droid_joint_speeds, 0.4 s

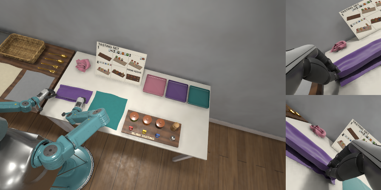R joints 74 28 -124 105 -13 -78 127, 496 -117 847, 47 6 -88, 88 -4 46, 0, tips 15 41 124, 21 49 125, 3 44 124. L joints 45 43 -85 101 -34 -42 116, 504 119 845, 43 -36 -83, -88 4 -47, 0, tips 12 -46 123, 21 -49 125, 3 -50 126. Torso joints 355. Base. Camera 36 -581 2051, 46 0 -89, 18 -98 10

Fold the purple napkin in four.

[0.00, 0.00, 0.00, 0.00, 0.00, 0.00, 0.00, 0.77, -0.007, -0.106, 0.030, 0.006, 0.086, 0.020, -0.002, 0.064, 0.011, 0.00, 0.00, 0.00, 0.00, 0.00, 0.00, 0.00, 0.78, -0.004, 0.104, 0.031, 0.006, -0.090, 0.023, -0.003, -0.068, 0.014, 0.000, 0.000, 0.000, 0.000]
